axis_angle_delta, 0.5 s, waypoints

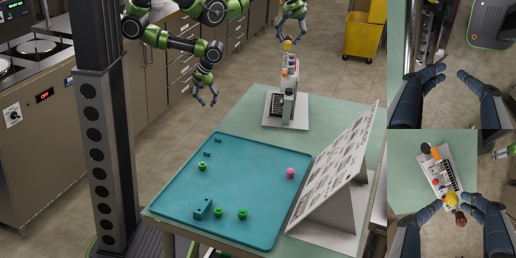R 560 257 1210, -8 2 -100, -96 25 8, 33, tips 0 -26 145, 12 25 147, -12 24 146. L 249 228 910, 19 1 -98, -98 -4 -19, 20, tips 0 19 145, 12 -18 147, -12 -18 147. Base. Camera 594 -1400 1772, -21 83 -51, 97 24 0

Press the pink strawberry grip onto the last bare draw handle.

right position: 1.1 -7.4 1.2; rotation: 0.75 -0.26 0.61 0.8; gripper: 3.4; thumb: 0.0 0.0 0.0; index: 0.0 0.0 0.0; middle: 0.0 0.0 0.0
left position: 0.0 -0.1 0.0; rotation: 1.00 -0.01 -0.05 0.1; gripper: 2.1; thumb: 0.0 0.0 0.0; index: 0.0 0.0 0.0; middle: 0.0 0.0 0.0
base: 0.0 0.0 0.0
